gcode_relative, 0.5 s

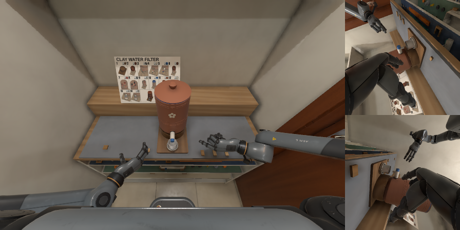R 433 -205 173, 83 38 -40, -35 92 14, 71, tips 16 -13 122, 29 106 123, 6 44 75, -13 40 67. L 355 195 162, 90 27 -34, -28 96 0, 96, tips 17 13 122, 29 -105 124, 6 -107 125, -18 -107 121. Base. Head 0 50. Camera 127 0 725, 64 0 -77, 0 -100 0

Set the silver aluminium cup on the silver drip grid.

T1 G91 G1 X0.0 Y0.0 Z0.0 A0.0 B0.0 C0.0 S70.9
T2 G91 G1 X0.1 Y3.3 Z1.5
